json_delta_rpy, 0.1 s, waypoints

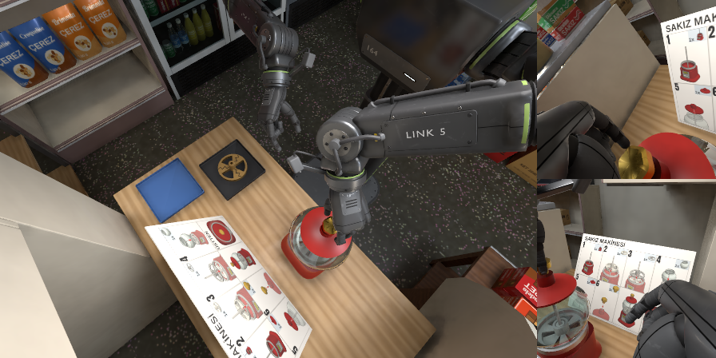R 443 -25 1162, -9 63 -77, 99 14 0, 37, tips 12 5 104, 12 74 106, 6 36 62, -9 34 55, -18 32 50. L 512 189 1167, 0 0 -100, -43 -90 -1, 28, tips 13 -11 104, 13 -68 105, 6 -37 62, -8 -34 55, -18 -33 50. Base. Camera 682 199 1667, -25 -31 -92, -77 64 -1

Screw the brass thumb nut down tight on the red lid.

{"right": {"position": {"x": 0.1, "y": -0.6, "z": 0.0}, "grip": 0.46, "thumb": {"thumb_x": -0.2, "thumb_y": 0.1, "thumb_z": 0.0}, "index": {"index_x": 0.0, "index_y": 0.1, "index_z": 0.0}, "middle": {"middle_x": 0.0, "middle_y": 0.0, "middle_z": -0.3}, "ring": {"ring_x": 0.0, "ring_y": 0.0, "ring_z": -0.5}, "little": {"little_x": 0.0, "little_y": 0.3, "little_z": -0.6}}, "left": {"position": {"x": 0.3, "y": 0.2, "z": -0.1}, "grip": 0.26, "thumb": {"thumb_x": -1.0, "thumb_y": -5.0, "thumb_z": 0.0}, "index": {"index_x": 0.0, "index_y": 5.0, "index_z": 0.0}, "middle": {"middle_x": 0.0, "middle_y": 0.0, "middle_z": 0.1}, "ring": {"ring_x": 0.0, "ring_y": 0.0, "ring_z": -0.6}, "little": {"little_x": 0.2, "little_y": 0.0, "little_z": 0.0}}, "base": {"forward": 0.0, "left": -0.2, "turn_left": 0.0}}
